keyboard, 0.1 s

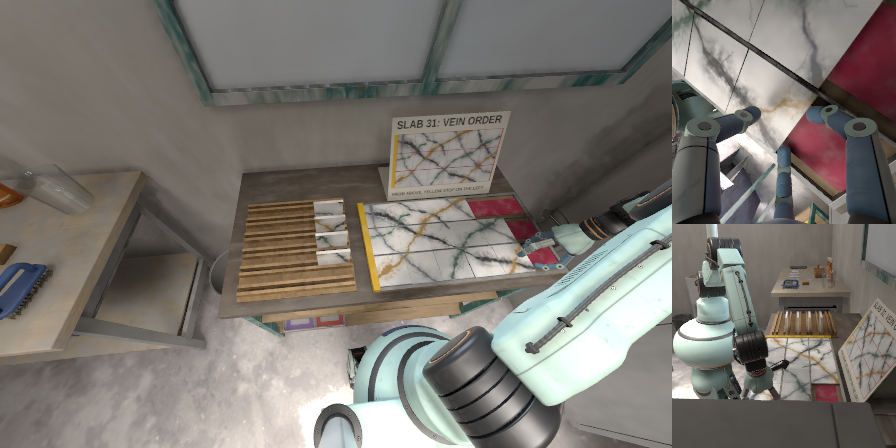R 626 664 306, -42 91 -4, 90 42 9, 59, tips 0 -38 147, 32 19 147, -32 19 146. Base. Head -6 57. Camera 710, 0 84 54, 100 0 0

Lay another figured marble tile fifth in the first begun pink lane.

> a1 r1
